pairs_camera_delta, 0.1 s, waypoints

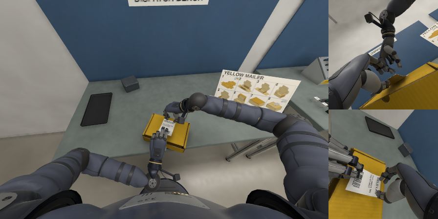R 40 55 621, 0 62 78, -83 -43 35, 27, tips 15 26 125, 24 68 126, 6 68 126, -10 40 66, -21 39 60. L 1 123 580, 15 -47 87, -9 87 49, 23, tips 15 -28 124, 24 -66 125, 7 -65 125, -10 -40 66, -21 -39 60. Base. Head 0 52. Camera 647, 0 -62 -78

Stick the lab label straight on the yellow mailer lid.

R: position x=+0 y=+2 z=+2 rotation rx=+0.4 ry=-1.4 rz=-1.4 grip=+1 thumb thumb_x=+0 thumb_y=-1 thumb_z=+0 middle middle_x=+0 middle_y=+1 middle_z=+0 ring ring_x=+0 ring_y=+0 ring_z=+0 little little_x=+0 little_y=+0 little_z=+1 | L: position x=+1 y=-1 z=-1 rotation rx=+0.0 ry=-0.1 rz=+0.1 grip=+1 thumb thumb_x=+0 thumb_y=+0 thumb_z=+0 index index_x=+0 index_y=+1 index_z=+0 middle middle_x=+0 middle_y=+0 middle_z=+0 ring ring_x=+0 ring_y=+0 ring_z=-1 little little_x=+1 little_y=+0 little_z=-1 | base forward=+0 left=+0 turn_left=+0.0 | head pan=-0.4 tilt=-0.1
